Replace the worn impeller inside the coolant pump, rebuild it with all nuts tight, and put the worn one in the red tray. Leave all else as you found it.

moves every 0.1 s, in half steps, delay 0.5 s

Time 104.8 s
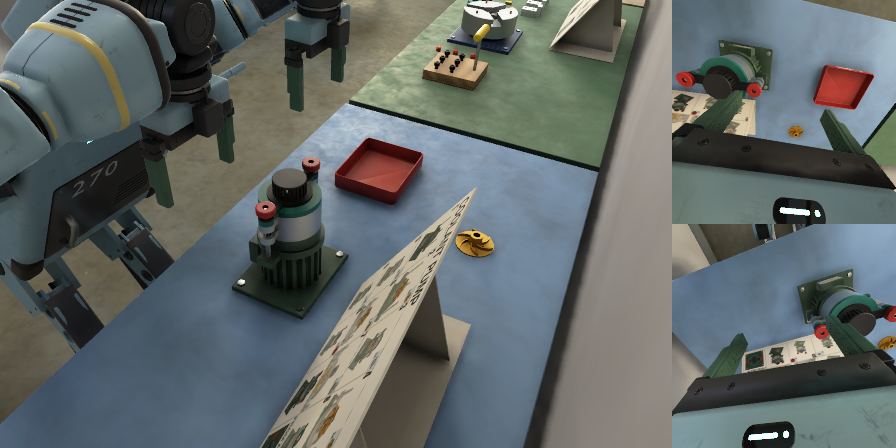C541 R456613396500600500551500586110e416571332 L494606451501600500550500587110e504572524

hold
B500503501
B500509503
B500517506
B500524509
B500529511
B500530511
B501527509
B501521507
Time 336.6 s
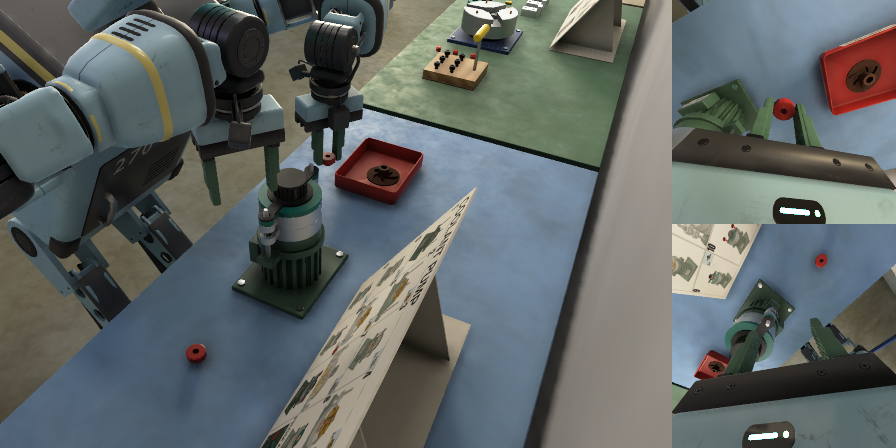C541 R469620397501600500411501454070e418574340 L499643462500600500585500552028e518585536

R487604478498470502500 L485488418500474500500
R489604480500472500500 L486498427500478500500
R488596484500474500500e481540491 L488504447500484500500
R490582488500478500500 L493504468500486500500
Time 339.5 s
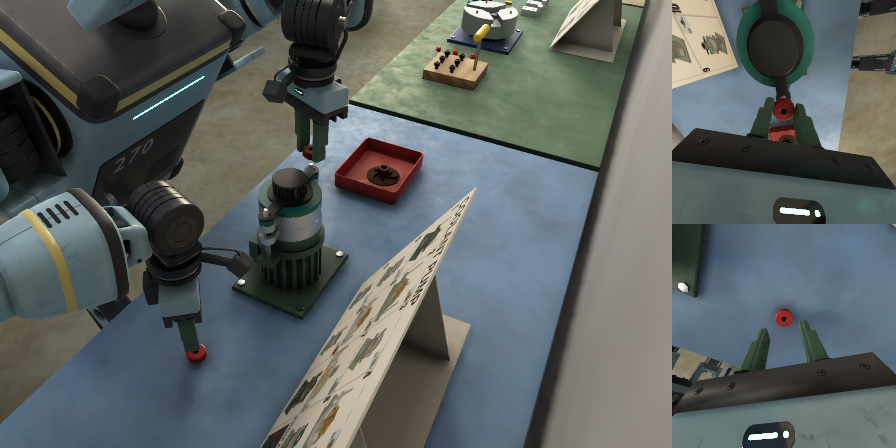C541 R451665373500600500543500410042e392603325 L492626434499600500433499574028e511565509

R500500500500392500500
R500500500500392502500e498498498
R500500500500392500500
R500500500500392500500
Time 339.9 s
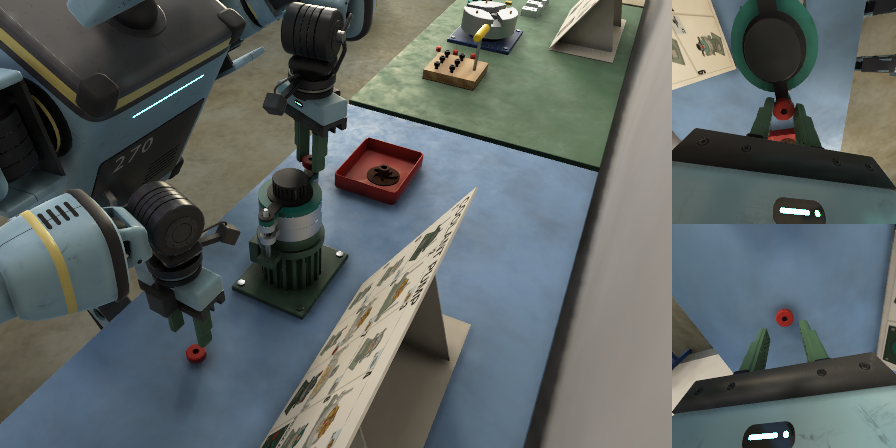C541 R451665373500600500595500468042e392602325 L492629434500600500433500574028e511566508

R500500498500392500500e498498500
R502500500500392500500
R500500500498392500500
R500500500498392500500e502498500
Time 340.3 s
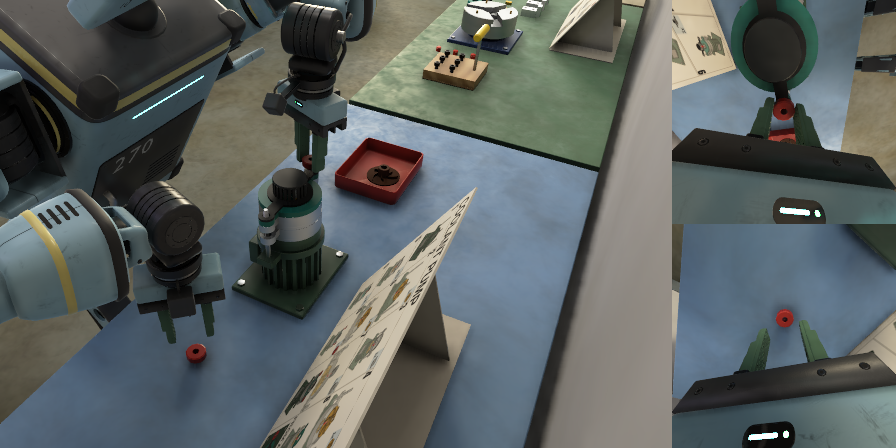C541 R451665373500600500589500546042e392603325 L492629434500600500433500574028e511566508

R500500500500392500500
R500500500500400502500
R500500498498438502500
R502500500500478500500
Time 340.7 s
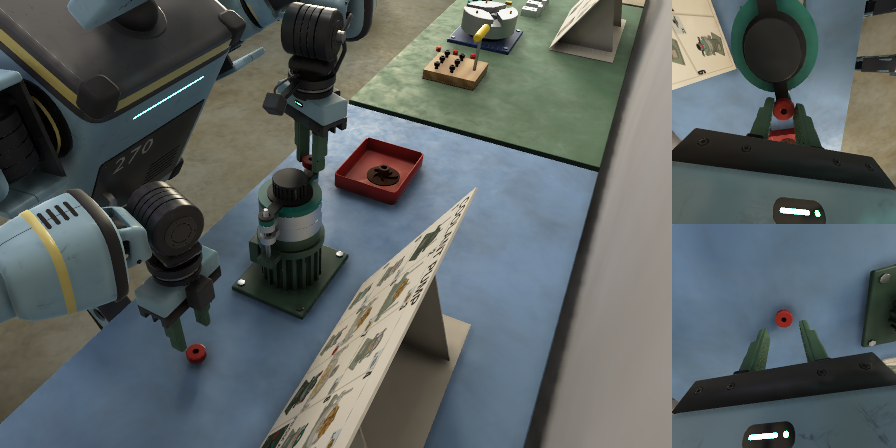C541 R451665373500600501538499592042e392603325 L492629434500600500433500574028e511566508

hold
R500500500500500500500
L500502500500508500500
L500502500500546500500
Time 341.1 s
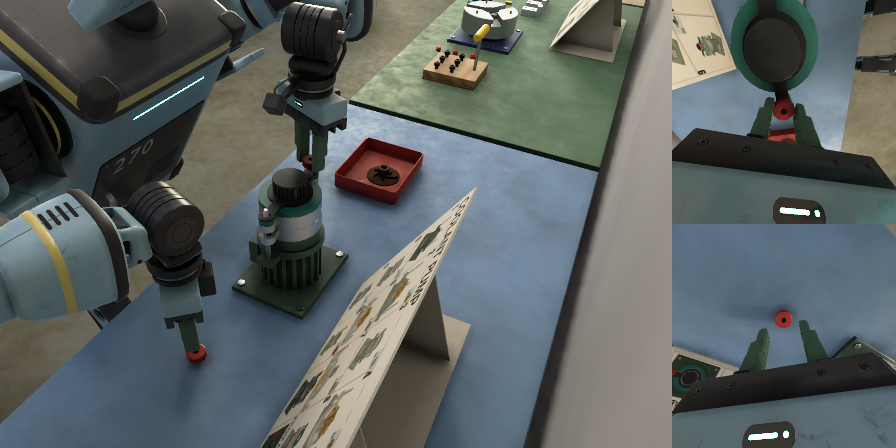C541 R451665373500600500463500593042e392603325 L492629434500600500433500574028e511566508

L500504500498588500500e514524498
L500504500498608500500
L500504500498612500500
L500502500498612502500e514532498
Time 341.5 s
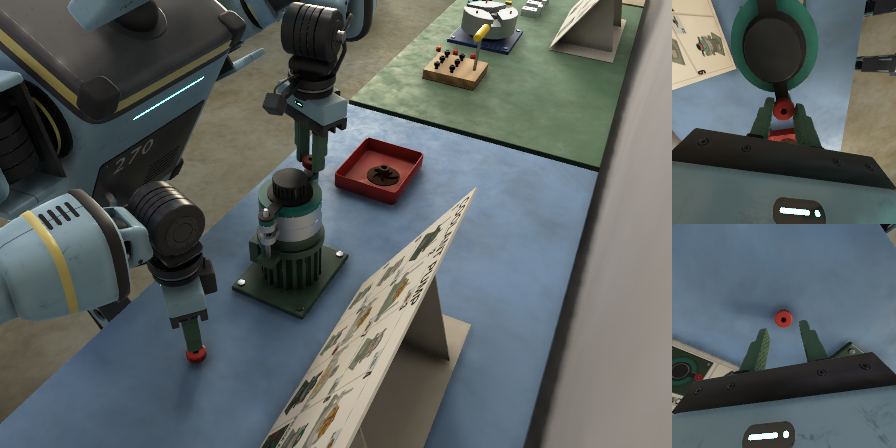C541 R451665373500600500462500592042e392603325 L492629434500600500433500574028e511566508

L500502498498612502500
L500502498498612500500e511528496
L500502498498612500500
L500502498498612502500e509526495
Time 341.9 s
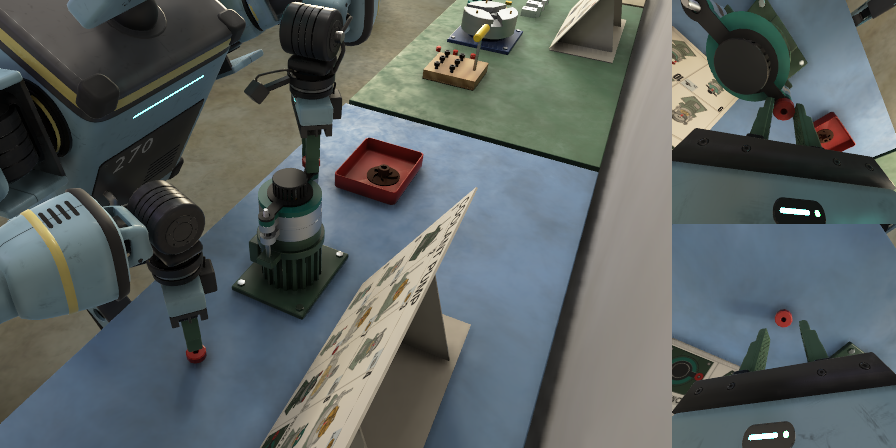C541 R451665373500600500462500592042e392603325 L492629434500600500500500600028e515572508

L498502498498612502500
L498502498498614502500
L498502498498614502500e509528495
L499502496498612502500
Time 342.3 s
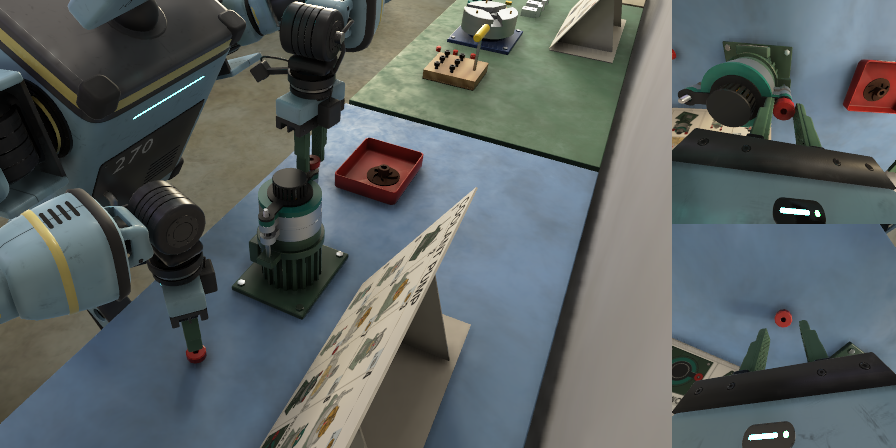C541 R451665373500600500462500593042e392603325 L492629435500600500566499575028e516577508

L498502498498612502500e507524497
L496502497498614502500
L496502497498614502500
L496502497498612502500e505520497
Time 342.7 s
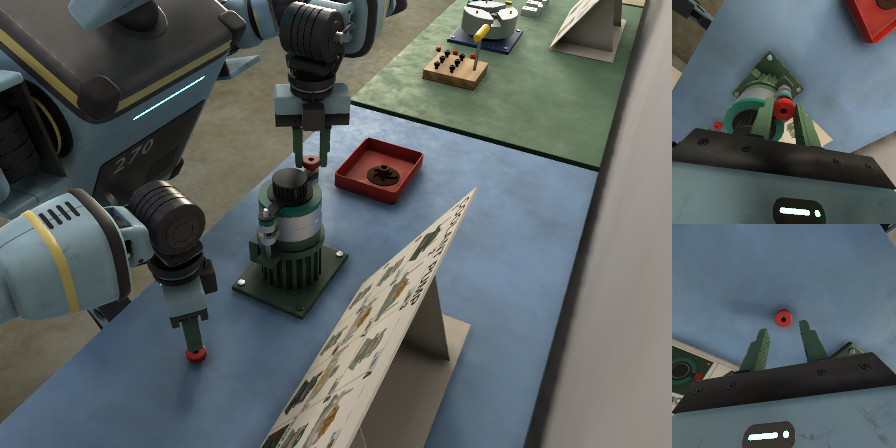C541 R452665373500600500462500593042e392603325 L493629435500600501600500503028e518582506

L496502497498612502500
L496502497500612502500
L496502497500614502500e503522492
L496502499498614502500
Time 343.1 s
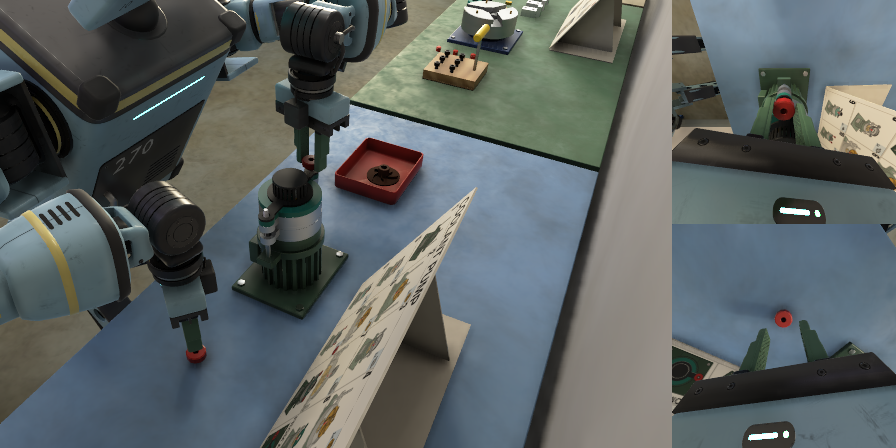C541 R452665373500600500462500593042e392603325 L493629435501600500562500422028e520589505

L496502499498612502500
L496502499498612502500e502506500
L496502499498612502500e497492504
L496502499498612502500
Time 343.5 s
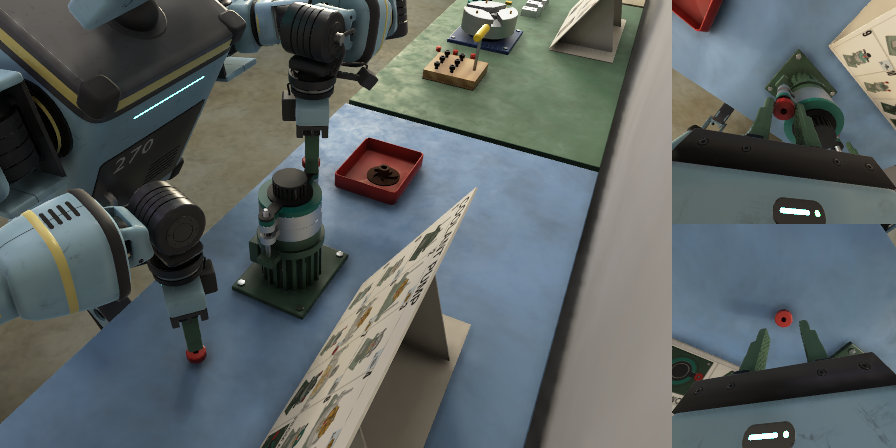C541 R452665373500600500462500593042e392603325 L493629434500600500485501401028e521593504

L496502499498606502500e502510500
L498502500500568502500
L498502500500526502500
hold
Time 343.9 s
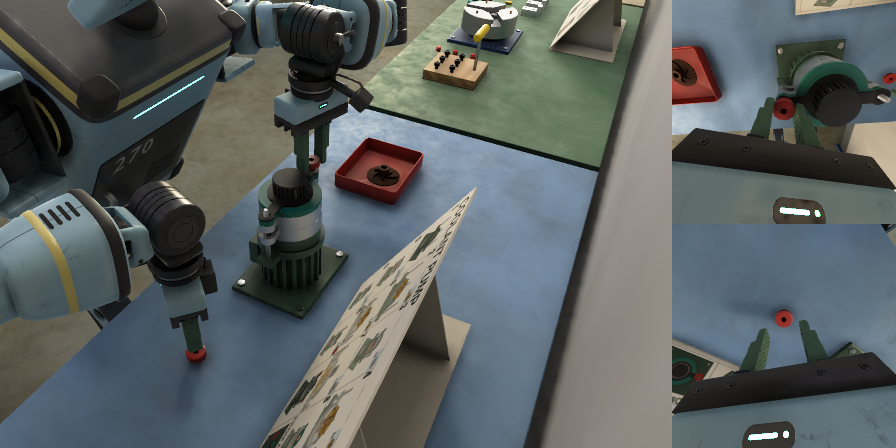C541 R452665373500600500462500593042e392603325 L493629434501600500424501435028e521595503

hold
L498502500500500502510
L498502500500500502508
hold
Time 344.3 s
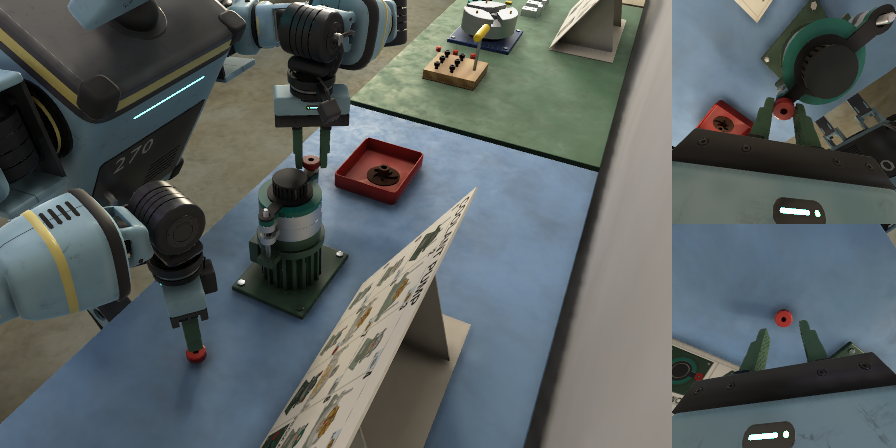C541 R451665373500600500462500593042e392603325 L493629434501600500401501490028e521595503

hold
L500500500500494500500
L500500500500454500500e496472510
L500500502500412500500e494460511
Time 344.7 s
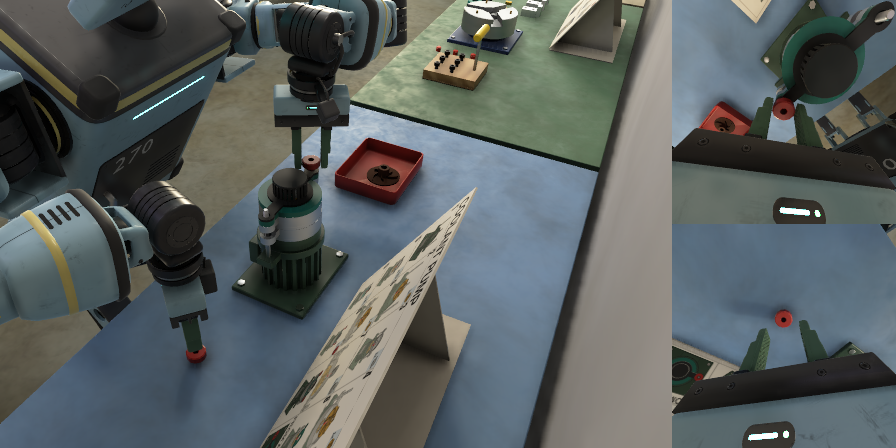C541 R451665373500600500462500593042e392603325 L493629434501600500400501490036e521595503

L500498502502392500500e494466509
L502500500502388500500
L502500500500388500500e495476507
L500498500500388500500
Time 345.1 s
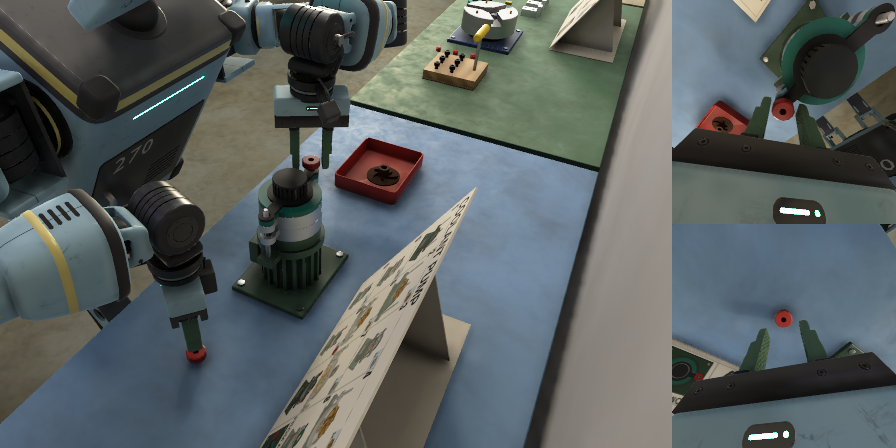C541 R452665373500600500462500593042e392603325 L492630434500600500401500485036e521595503

L500498500502388500500e493474505
L500500500502388500500
L500500500502388498500
L500500502502388500500e493474507
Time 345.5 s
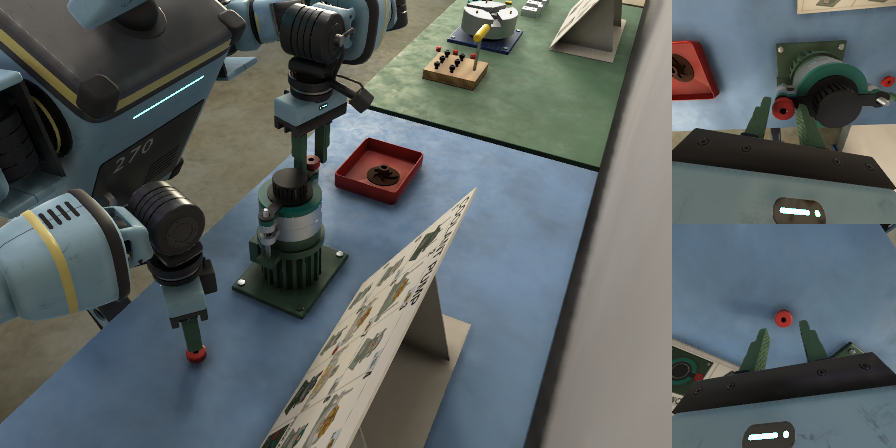C541 R451665373500600500462500593042e392603325 L493630434500600500442500419036e520589505

L500500502500390500500
L500500500500392500500
L500500500502390500500
L502498500502388500500
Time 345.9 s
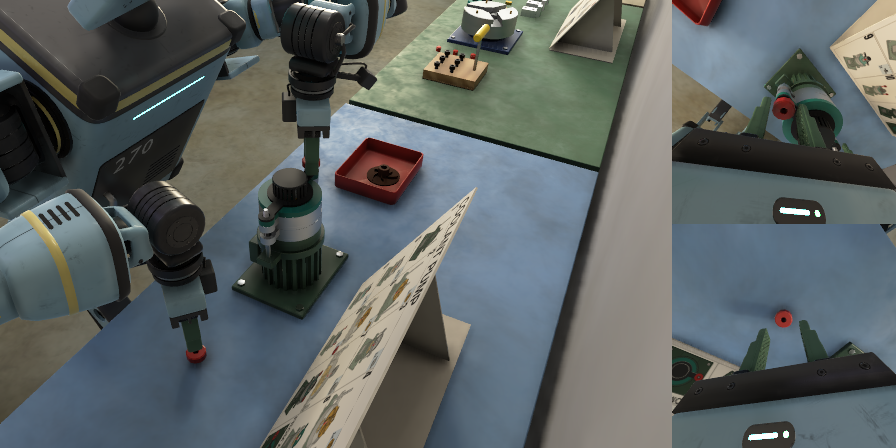C541 R451665373500600500462500593042e392603325 L493630434500600500521500402036e519583507

L502500500502388500500
L500500500502388500500e488472502
L500500502502388500500
L500498500500388498500e485468504
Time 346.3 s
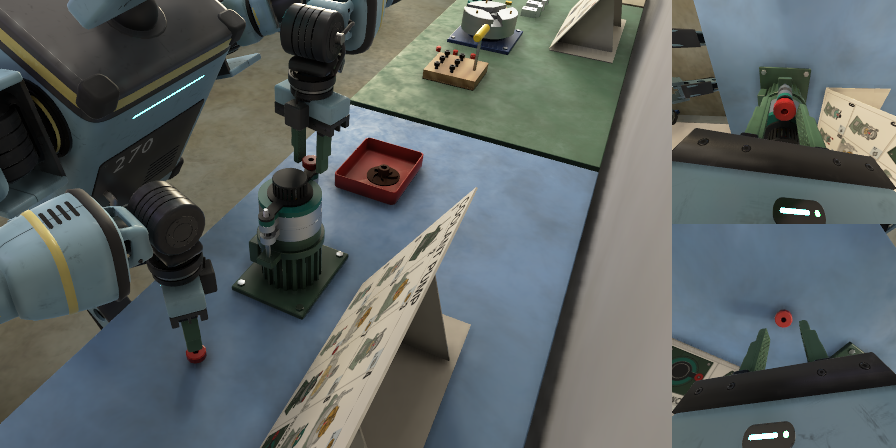C541 R451665373500600500462500593042e392603325 L492630435500600500586500448036e517579508

L500500500502388498500
L500500500502388500500e481466503
L500500500500388500500
L500498502500388500500
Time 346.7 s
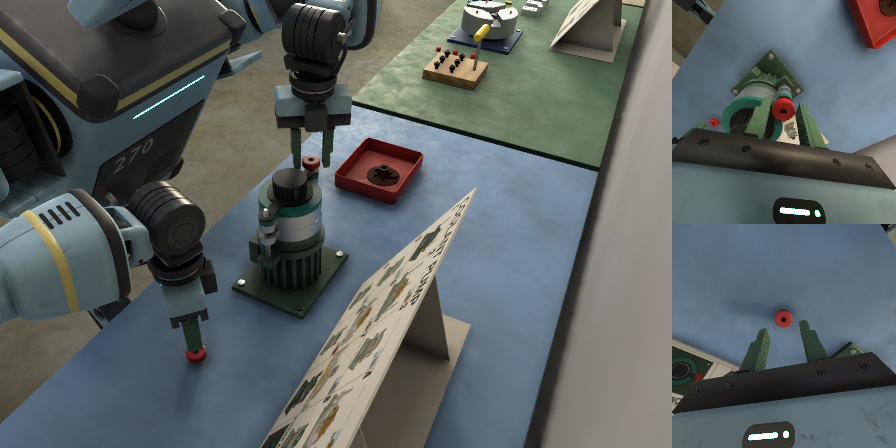C541 R452665373500600500462500593042e392603325 L493629435500600500596500529036e515574508

L500500502500388500500e479466503
L502500500502388500500
L500498500502388500500e472462497
L500500500500394500500
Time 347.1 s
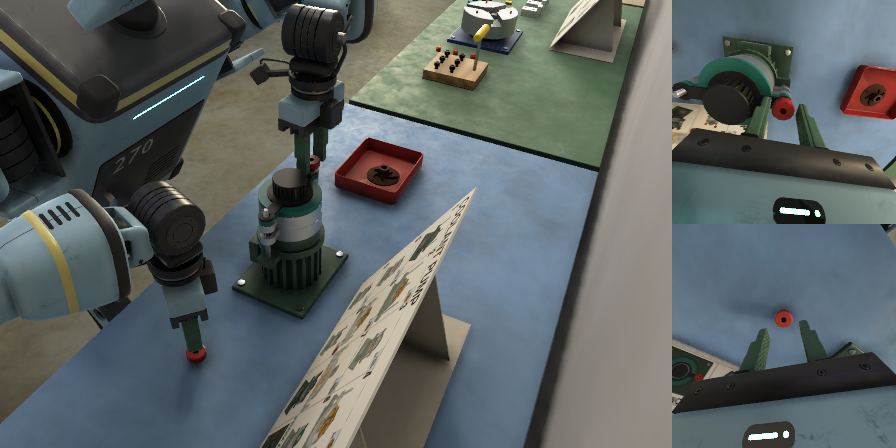C541 R451665373500600500462500593042e392603325 L493629435500600500533500594036e511565509

L500500500500430498500
hold
L500500500500496500500
hold
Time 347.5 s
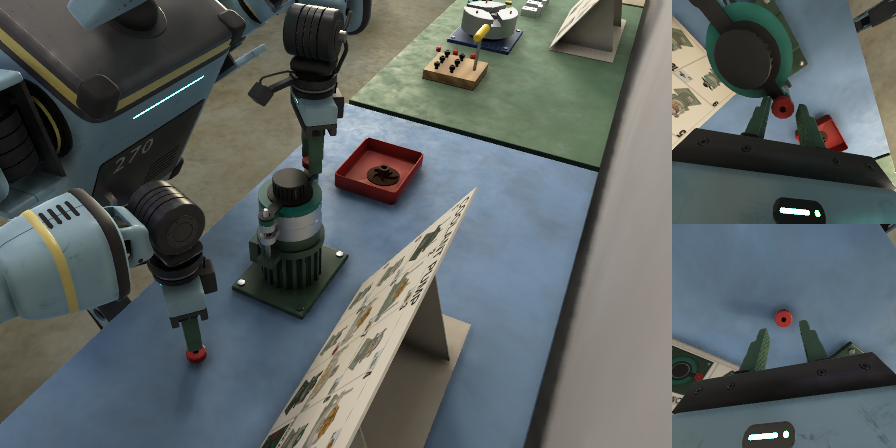C541 R451665373500600500462500593042e392603325 L493629435500600500462499592036e507560509

L500500500500500500464
hold
L500500500
hold
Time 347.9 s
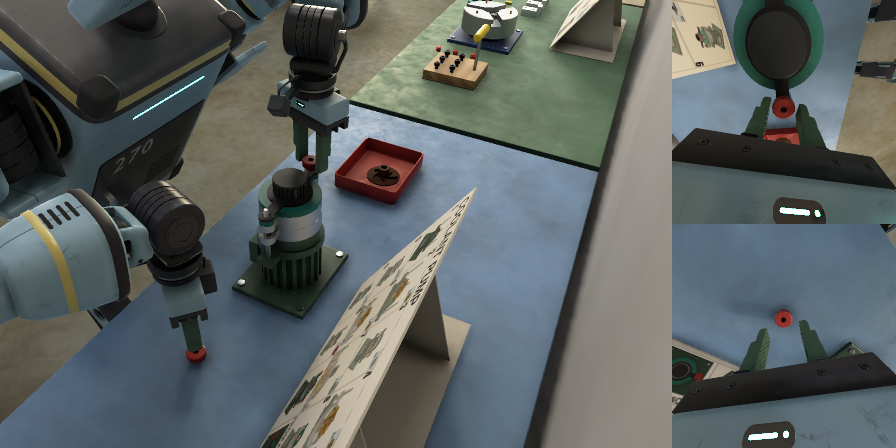C541 R451665373500600500462500593042e392603325 L493629435500600500428500569036e504555508

L498500502500506500500
L498500502500542502500
L498500502500586502500
L498500502500608502500
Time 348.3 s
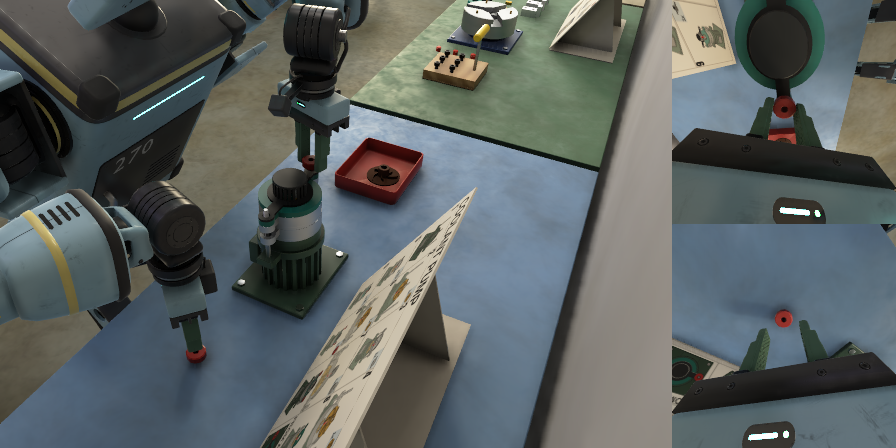C541 R452665373500600500462500593042e392603325 L493629435500600500427500569029e504555509

L498500502498612502500
L497500504498614502500e524536504
L497500504498614502500
L497500506498614502500e518532501
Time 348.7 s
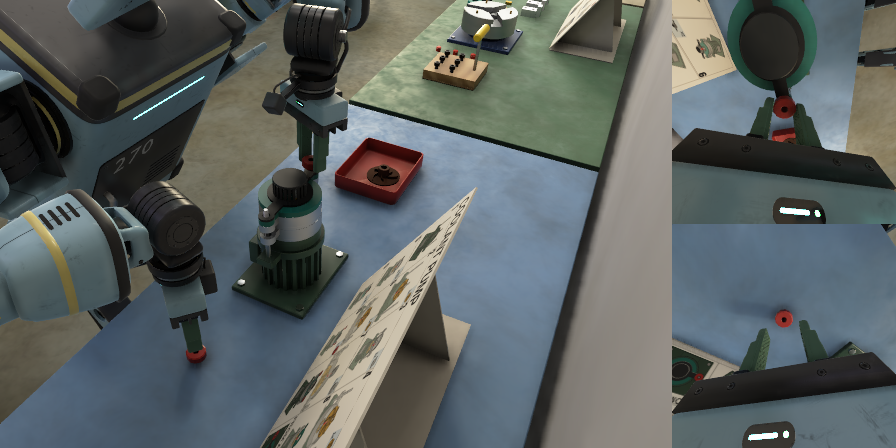C541 R452665373500600500462500593042e392603325 L493629435500600500452500588029e506559509

L497500506498614502500
L497500506500614500500
L499500508500614500500e514530498
L499500508500614502500e512526500
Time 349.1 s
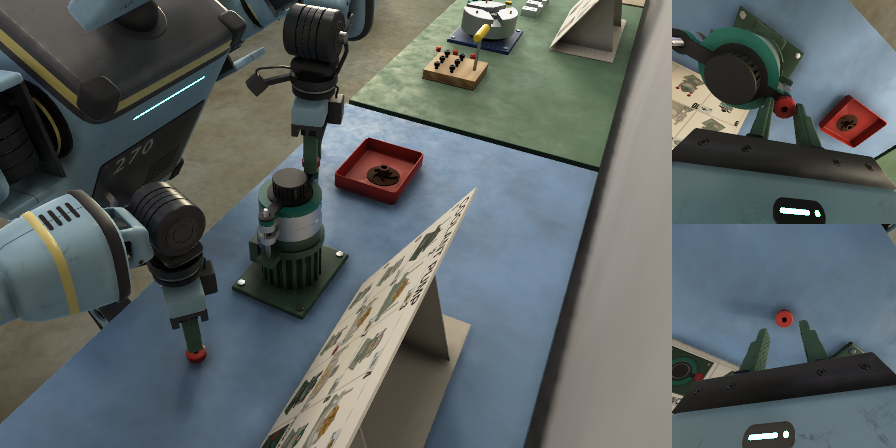C541 R452665373500600500462500593042e392603325 L493629434500600500522500597029e511565509

L499500508500614502500e512528500
L501500508500614502500e512530500
L501500508500614500500e510526500
L503500509500614500500e510528500
